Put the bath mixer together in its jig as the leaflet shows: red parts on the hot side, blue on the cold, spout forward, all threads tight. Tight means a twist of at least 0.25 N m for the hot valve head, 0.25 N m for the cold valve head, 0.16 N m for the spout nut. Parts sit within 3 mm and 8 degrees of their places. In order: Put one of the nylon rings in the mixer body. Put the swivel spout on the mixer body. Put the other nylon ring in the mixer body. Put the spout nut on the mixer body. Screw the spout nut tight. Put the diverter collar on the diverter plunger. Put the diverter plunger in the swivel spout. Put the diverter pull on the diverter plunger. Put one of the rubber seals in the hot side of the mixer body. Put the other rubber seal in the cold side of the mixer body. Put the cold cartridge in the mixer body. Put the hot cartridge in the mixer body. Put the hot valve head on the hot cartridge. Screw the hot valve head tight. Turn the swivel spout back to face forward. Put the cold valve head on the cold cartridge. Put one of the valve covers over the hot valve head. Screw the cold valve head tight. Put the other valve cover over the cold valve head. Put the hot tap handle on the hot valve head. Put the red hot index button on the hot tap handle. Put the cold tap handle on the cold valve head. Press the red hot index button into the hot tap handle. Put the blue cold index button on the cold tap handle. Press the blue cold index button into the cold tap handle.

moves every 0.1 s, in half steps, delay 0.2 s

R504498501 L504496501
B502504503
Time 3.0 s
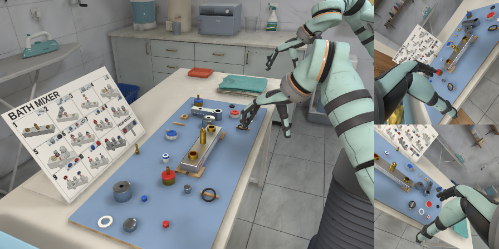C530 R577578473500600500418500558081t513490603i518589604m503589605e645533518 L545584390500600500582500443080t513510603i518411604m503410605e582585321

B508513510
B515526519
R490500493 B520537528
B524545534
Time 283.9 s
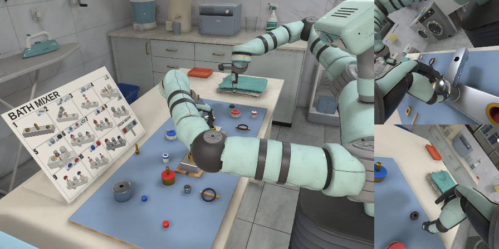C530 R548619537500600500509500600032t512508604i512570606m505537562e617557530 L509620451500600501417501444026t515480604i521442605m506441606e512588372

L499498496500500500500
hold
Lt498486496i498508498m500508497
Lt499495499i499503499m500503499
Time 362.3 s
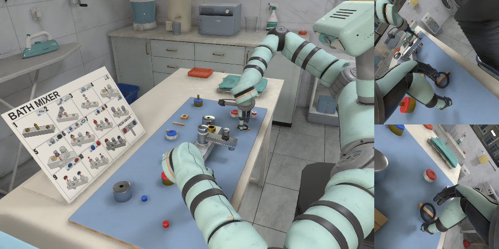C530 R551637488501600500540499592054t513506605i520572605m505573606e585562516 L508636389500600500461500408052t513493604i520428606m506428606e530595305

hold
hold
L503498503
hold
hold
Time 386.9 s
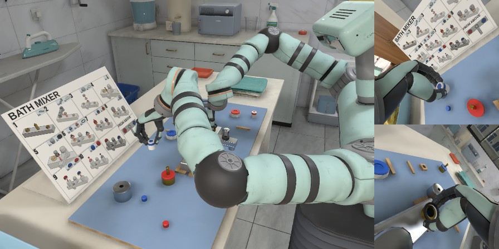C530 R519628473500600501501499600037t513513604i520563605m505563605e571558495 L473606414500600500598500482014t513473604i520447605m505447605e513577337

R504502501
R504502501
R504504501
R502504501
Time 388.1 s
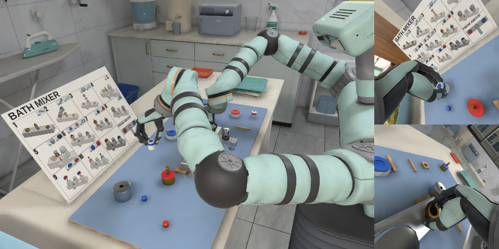C530 R518631473500600501501499600032t513515604i520560605m505560605e570560495 L473606414500600500598500482014t513473604i520447605m505447605e513577337

Rt500499500i500501500m500501500
Rt500498500i500502500m500502500
hold
hold
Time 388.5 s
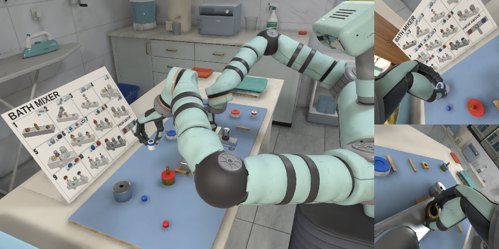C530 R518631473500600501501499600034t513514604i520560605m505561606e570560496 L473606414500600500598500482014t513473604i520447605m505447605e513577337

Rt500498500i500502500m500502500
Rt500497500i500504500m500504500
Ri500505500m500505500
Rt500499500
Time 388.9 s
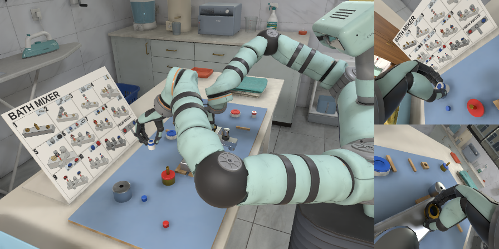C530 R518631473500600501501499600039t512512604i520564605m505564606e570560496 L473606414500600500598500482014t513473604i520447605m505447605e513577337

Ri500503500m500503500
Rt500497500i500504500m500504500
hold
hold
Rt500498500i500502500m500502500
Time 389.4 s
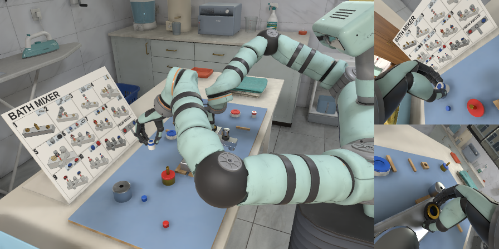C530 R518631473500600501501499600045t512510604i520568605m505569606e570560496 L473606414500600500598500482014t513473604i520447605m505447605e513577337

Rt500497500i500503500m500503500
Ri500503500
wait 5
R504490501
R504484501
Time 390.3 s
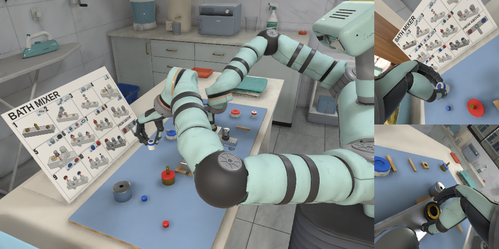C530 R518631473500600501501499600055t512506605i520573605m506573606e570560496 L473606414500600500598500482014t513473604i520447605m505447605e513577337

R504480501
R503480503
hold
R502494501
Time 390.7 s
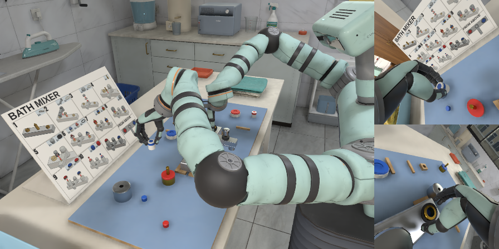C530 R519628473500600501501499600055t512506605i520573605m506573606e571558496 L473606414500600500598500482014t513473604i520447605m505447605e513577337

Rt500503500i500497500m500497500
Rt501504500i500498500m500498499
Rt501515499i500493500m500493499
Rt500503500i500497500m500497500
Rt500510499i500494500m500494500
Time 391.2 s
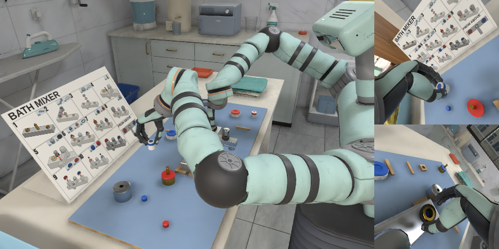C530 R519627473500600501501499600051t512508605i520571605m505571605e571557495 L473606414500600500598500482014t513473604i520447605m505447605e513577337

Rt500495500i500501500m500501500
Rt500501500i500498500m500498500
hold
Rt500510499i500494499m500495499
Rt499500500i500499500m500499500
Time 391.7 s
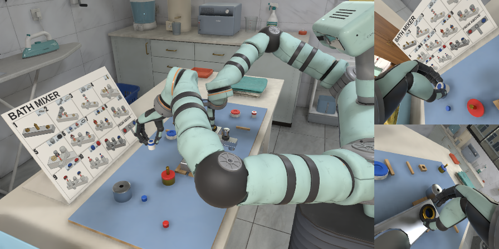C530 R519627473500600501501499600040t513514604i520567605m505567605e571558495 L473606414500600500598500482014t513473604i520447605m505447605e513577337

Rt500508499i500496500m500496500
Rt500496501i500500501m500499501
R504498501i500499500
R504500501m500501500
R502502501t500498500
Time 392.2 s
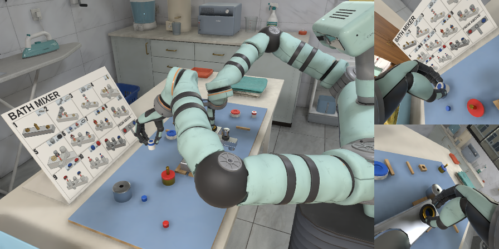C530 R519627473500600501501499600031t513519604i520563606m505562605e571558495 L473606414500600500598500482014t513473604i520447605m505447605e513577337

R502504501
R502504501 Lt500491497m500506497
R502504501
R502504501
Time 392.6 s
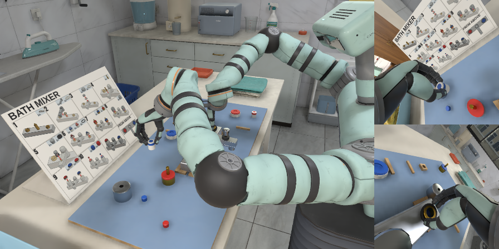C530 R519628473500600501501499600034t513516605i520562605m505563605e571558496 L473606414500600500598500482014t513473604i520447605m505447605e513577337

R502504499
R502504499
R502504501
R502504501
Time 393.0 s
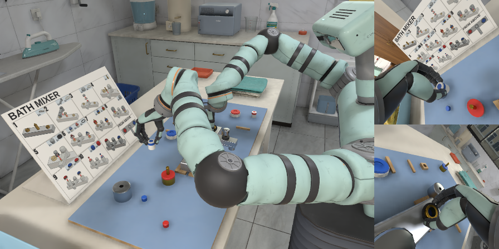C530 R519630473500600501501499600035t513516605i520563605m505563605e570559496 L473606414500600500598500482014t513473604i520447605m505447605e513577337

hold
Rm500499500
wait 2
Rt501496500i500505500m500504500
Rt501495500i500506500m500505500
Rt501495500
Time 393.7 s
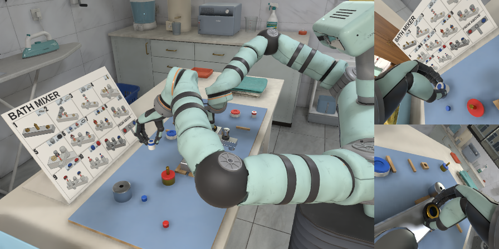C530 R518631473500600500501500600036t512515605i520563605m505564605e570560496 L473606414500600500598500482014t513473604i520447605m505447605e513577337

R504498501t500497500i500501500
Rt500495500i500504500m500504500
Ri500504500m500505500
hold
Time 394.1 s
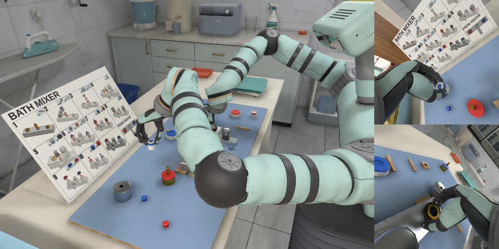C530 R519631473500600501501499600046t513510605i520569605m506568605e570560496 L473606414500600500598500482014t513473604i520447605m505447605e513577337

hold
hold
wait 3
R502490501
R502482499
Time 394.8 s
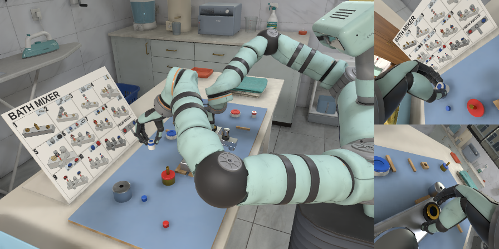C530 R519631473500600501501499600054t513506605i520572605m506573605e570560496 L473606414500600500598500482014t513473604i520447605m505447605e513577337

R502480499
R502482499t500502500i500498500m500498500
R503488497t500505500
R504494493t500502500i500498500m500498500
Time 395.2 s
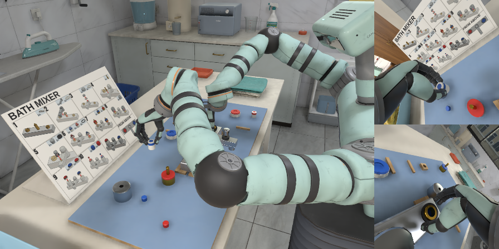C530 R519628473500600501501499600054t513506605i520572605m506573605e571558495 L473606414500600500598500482014t513473604i520447605m505447605e513577337

R503498490t500503500i500498500m500498500
R501498490t500510499i500494500m500494499
Rt500502500i500499500m500499500
Rt499498500m500499500
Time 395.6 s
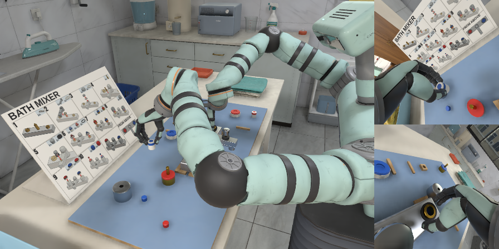C530 R519627471500600501501499600048t513509605i520570605m505571605e570557494 L473606414500600500598500482014t513473604i520447605m505447605e513577337

R504496501
Rt500497500
hold
hold
R504500501
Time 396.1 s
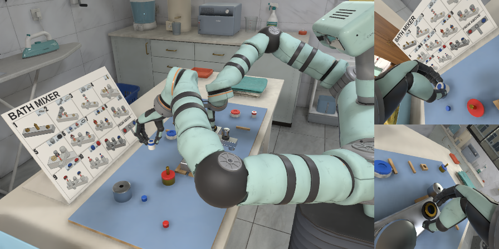C530 R519627471500600501501499600046t513510604i520569605m505568605e570557494 L473606414500600500598500482014t513473604i520447605m505447605e513577337

R503500503
R503500503
R502502501
R502504501
R502504501
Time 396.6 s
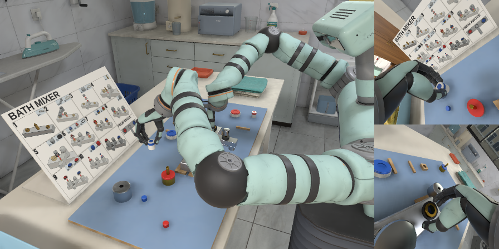C530 R519628471500600501501499600046t513510604i520569605m505568605e570558494 L473606414500600500598500482014t513473604i520447605m505447605e513577337

R502502501
R502502501
R502502501
R504502501
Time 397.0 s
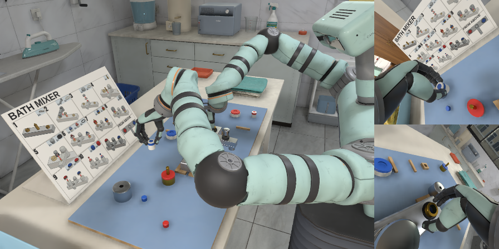C530 R518629471500600501501499600046t513510604i520569605m505568605e570559494 L473606414500600500598500482014t513473604i520447605m505447605e513577337

R504504499
hold
R502500501
hold
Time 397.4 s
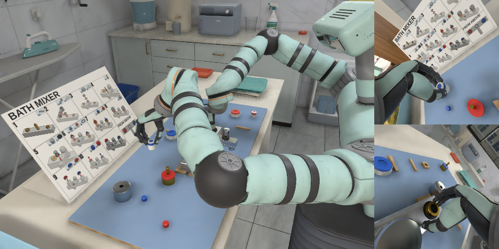C530 R519631471500600501501499600046t513510604i520569605m505568605e569559494 L473606414500600500598500482014t513473604i520447605m505447605e513577337

Rm500501500
Rm500501501
R502496501
R504486501
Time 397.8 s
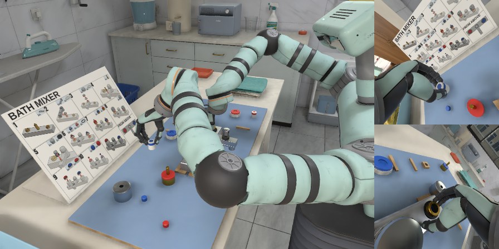C530 R519631471500600501501499600046t513510604i520569605m505568605e569559494 L473606414500600500598500482014t513473604i520447605m505447605e513577337

R505476504
R510472509
R518474516t500501500m500499499
R535480529i500499500e523494534
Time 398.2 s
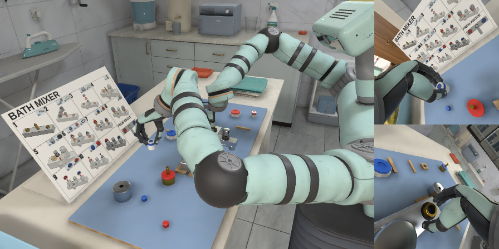C530 R519627471500600501501499600046t513510604i520569605m505569606e570558494 L473606414500600500598500482014t513473604i520447605m505447605e513577337

R550488544t500502500i500498500m500498500
R559496553t500505500m500498500
R567498555t500502500i500498500
R571498556t500504500i500498500m500498500
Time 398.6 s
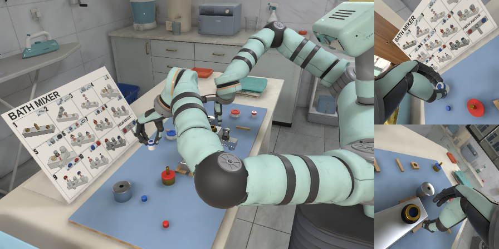C530 R529624480499600500500500600043t513512604i520567605m505567605e579554505 L473606414500600500598500482014t513473604i520447605m505447605e513577337

R573496557501500498500t500508499i500495500m500496499
R573496557t500501500i500499500m500499500
R571496556t500505500i500497500m500497500 Lt499490497m500505498
R570498558t500497501i500499500m500500501
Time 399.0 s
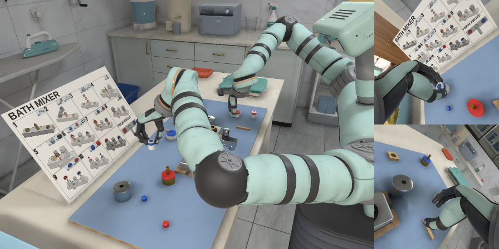C530 R542624491499600500500500600034t513517604i520564605m505564605e590553514 L473606414500600500598500482014t513473604i520447605m505447605e513577337

R570500558t500499500m500499500
R565504557
R559512553m500499500
R548524543
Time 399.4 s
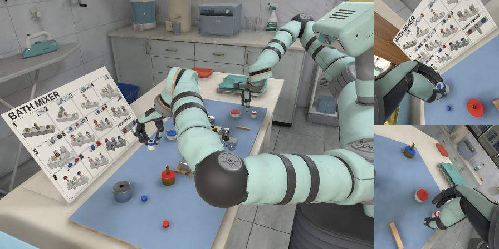C530 R557625504499600500500500600034t513517605i520563605m505563605e607553525 L473606414500600500598500482014t512473604i520447605m506447605e513577337

R535530529
R520530516
R510526507 Lt501490497
R506520502
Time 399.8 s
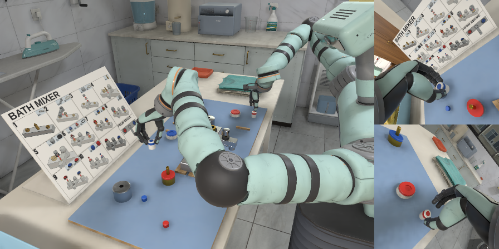C530 R566631513500600500500500600034t513516604i520563605m505563605e620557530 L473606414500600499598500482014t512473604i520447605m506447605e513577337

R504514499
hold
hold
hold
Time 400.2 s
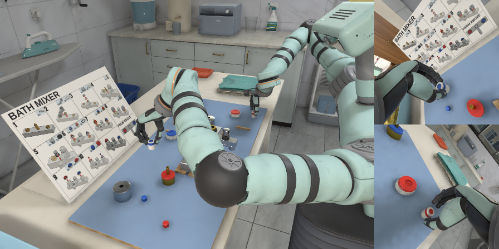C530 R567635513500600501500499600034t513516604i520563605m505563605e620560531 L473606414500600499598500482014t512473604i520447605m506447605e513577337

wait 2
R499498498
hold
R501496498 Lt502490497
hold
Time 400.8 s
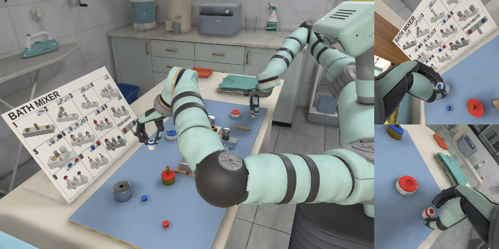C530 R567636513500600501500499600034t513516604i520563605m505563605e619560531 L473606414500600499598500482014t512473604i520447605m506447605e513577337

hold
R502498499t500501500i500498500m500498500
R500500500t500504500
R500502500t500502500i500498500m500498500
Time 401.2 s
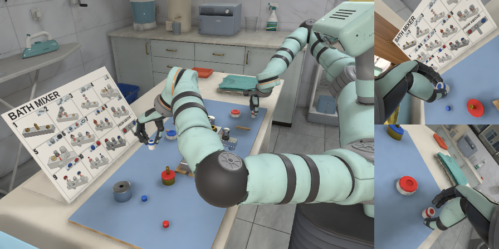C530 R567635513500600501500499600033t513516604i520563605m505562605e619560531 L473606414500600499598500482014t513473604i520447605m506447605e513577337

R502502499t500502500
R502500499t500505499i500497499m500497499
Rt500501500i500499500m500499500
Rt500504500i500498500m500498500
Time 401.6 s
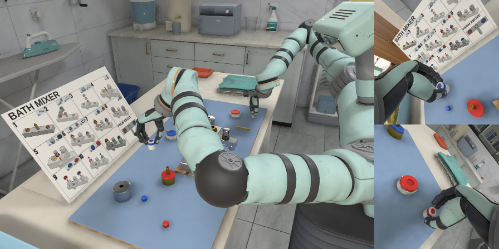C530 R567636513500600501500499600029t513519604i520561605m505560605e619560531 L473606414500600499598500482014t513473604i520447605m506447605e513577337

Ri500497501m500496501
Rt500503500i500496500
Rt500503500i500495500m500495500
Rt500503501i500494500m500494500
Rt499503500i500495500m500494500
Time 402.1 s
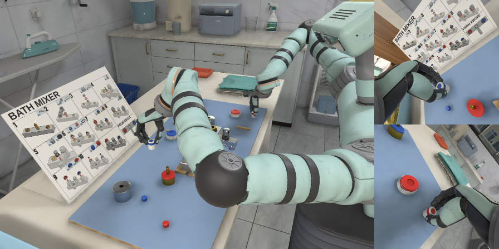C530 R567636513500600501500499600019t513524604i520556605m505556606e619560531 L473606414500600499598500482014t513473604i520447605m506447605e513577337

Rt499498500i500494500m500500499
Rt500504498i500498499m500498498
Rt501510497i499498499m500496498
hold
